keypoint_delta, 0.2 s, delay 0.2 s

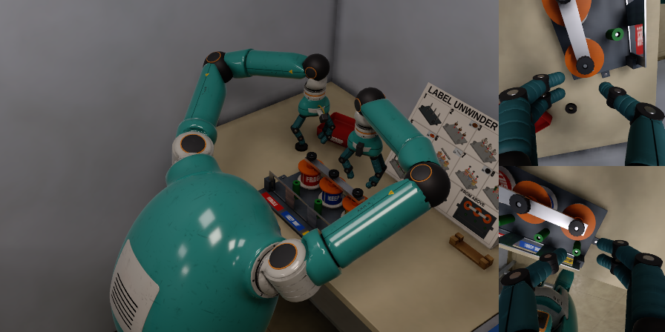R 270 1066 1274, -1 100 1, 87 1 -50, 38, tips 0 -28 145, 12 27 147, -12 27 147. L 159 1086 1476, 0 100 0, -97 0 -24, 43, tips 0 31 146, 12 -29 146, -12 -30 146. Base. Camera 2104, -1 63 78, 100 2 0

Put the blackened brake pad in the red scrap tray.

R499456441462500505539500494t500481500i500519500m500519500 L497530556521499456478500545t500504500i500495500m500495500 B500500500
